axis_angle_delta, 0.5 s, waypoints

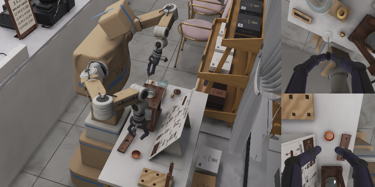R 317 -351 191, 0 0 -100, -100 3 0, 30, tips 0 -23 146, 0 23 147. L 219 188 199, -22 -13 -97, 51 -86 0, 5, tips 0 12 144, 0 -10 144. Base. Camera 611 -1435 1483, -20 72 -66, 95 31 5

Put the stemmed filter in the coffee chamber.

right position: 0.1 0.0 -0.1; rotation: 1.00 0.02 0.07 0.3; gripper: 3.0; thumb: 0.0 0.1 0.0; index: 0.0 0.0 0.0
left position: 1.6 -4.7 11.6; rotation: 0.19 0.96 -0.19 0.6; gripper: 0.0; thumb: 0.0 -2.7 -1.6; index: 0.0 3.8 -2.6
base: 0.0 0.0 0.0
